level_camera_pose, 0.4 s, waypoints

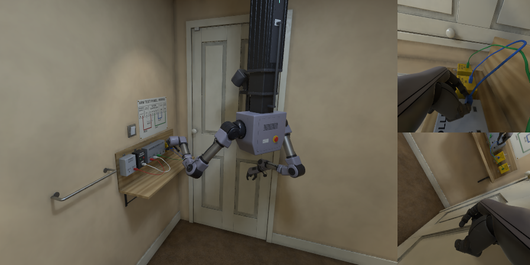R 463 855 1734, -2 90 43, -98 -11 17, 15, tips 14 25 124, 22 67 126, 5 43 74, -11 40 66, -27 38 59. L -266 551 1696, -62 67 42, -34 25 -91, 4, tips 14 -33 124, 21 -58 125, 5 -45 62, -12 -43 56, -28 -40 51. Base. Camera 1532, 0 24 97, 100 0 0
R616714683498590543402489517015t500500500i500500500m500500500r500500500l500500500 L433638674438567542466525409004t500500500i500500500m500500500r500500500l500500500 B500500500

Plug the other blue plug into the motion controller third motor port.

R616714684498590543402489517015i500501500 L433642675439567542466525409000t504486496i499513495m500501501
